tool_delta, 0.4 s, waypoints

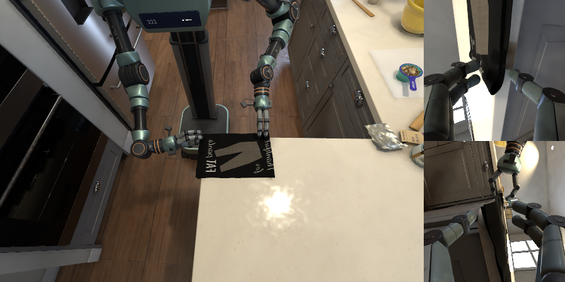R -112 672 376, 98 5 21, 7 -99 -13, 50, tips 0 -34 145, 12 33 146, -12 33 146. L 140 664 384, -6 42 -90, 2 91 42, 40, tips 0 30 146, 12 -28 147, -12 -28 147. Camera 1586, -8 88 47, 100 9 0

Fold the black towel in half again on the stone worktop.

R499501506t500501499i500500500m500500500 L500500500500500500500t500500500i500500500m500500500
